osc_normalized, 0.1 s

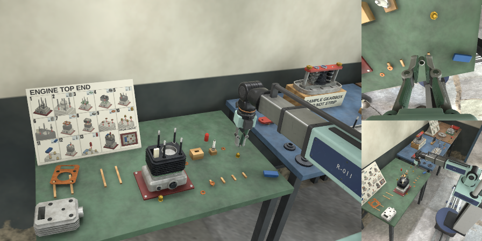R 713 -32 132, 0 -1 -100, -22 -98 1, 11. Base. Camera -109 606 850, 77 -35 -54, -36 -93 8

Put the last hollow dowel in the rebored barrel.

[-0.012, 0.152, 0.098, 0.001, -0.001, 0.120, 0.99, 0.000, 0.000, 0.000]
